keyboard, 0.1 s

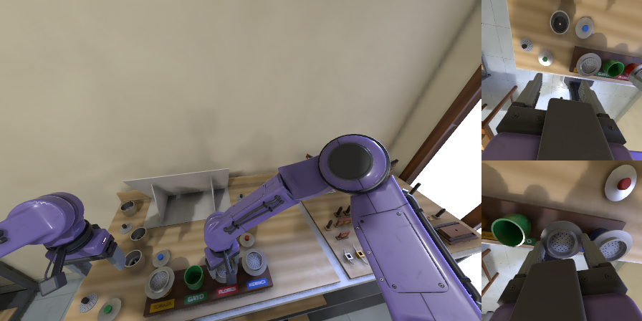R -55 609 249, 0 100 0, 85 0 52, 74. L -355 472 192, 0 100 0, 98 0 17, 74. Base. Camera 717, 0 58 81, 100 0 0

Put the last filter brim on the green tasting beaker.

R> d6 r13 w1
